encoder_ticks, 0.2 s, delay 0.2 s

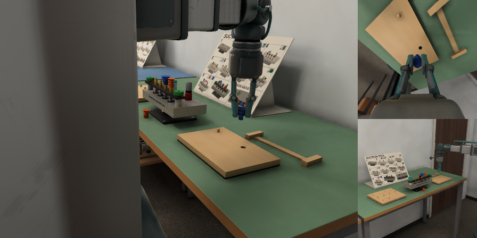R joints 58 91 75 75 0 -91 -33, 369 -519 911, -1 0 -100, -42 -91 1, 18. Torso joints 638. Base. Camera -201 -140 1109, 89 -34 -32, -35 -94 2
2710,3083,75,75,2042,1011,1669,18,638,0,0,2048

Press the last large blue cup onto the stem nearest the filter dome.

2611,3120,96,96,2046,974,1768,9,638,0,0,2048
